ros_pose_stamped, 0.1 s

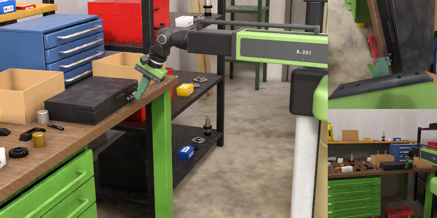R -4 -785 38, 1 -47 -88, 3 -88 47, 0. Camera 1653 73 606, -86 -39 -32, -41 91 -3
pose: {position: {x: -0.0037, y: -0.7852, z: 0.0380}, orientation: {x: 0.970, y: 0.015, z: 0.002, w: 0.242}}
gripper: {position: 0.0000}

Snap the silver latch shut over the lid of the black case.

pose: {position: {x: -0.0031, y: -0.7952, z: 0.0487}, orientation: {x: 0.960, y: 0.015, z: 0.004, w: 0.281}}
gripper: {position: 0.0004}
